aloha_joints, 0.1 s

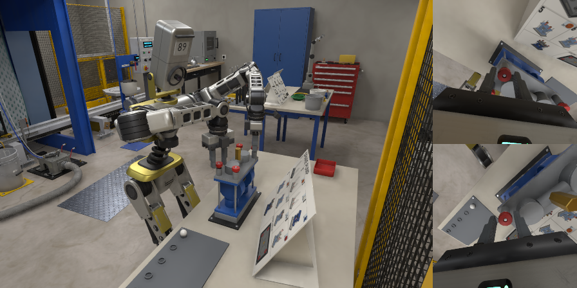R joints 112 36 -97 110 -71 89 -86, 386 -110 246, 0 0 -100, 36 93 0, 37. L joints 125 26 -117 98 -60 77 89, 432 97 247, 0 0 -100, 46 -89 0, 37. Torso joints 384. Base. Camera 877 -859 696, -51 77 -39, 83 55 -1
[2.188, 0.455, -2.046, 1.716, -1.041, 1.347, 1.545, 0.33, 1.956, 0.629, -1.694, 1.928, -1.244, 1.559, -1.493, 0.34, 0.384, 0.000, 0.000, 0.000]

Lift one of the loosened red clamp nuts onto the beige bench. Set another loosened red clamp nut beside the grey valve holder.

[2.143, 0.476, -1.981, 1.714, -1.083, 1.393, 1.079, 0.33, 2.005, 0.622, -1.745, 1.928, -1.217, 1.526, -1.006, 0.34, 0.383, 0.000, 0.000, 0.000]
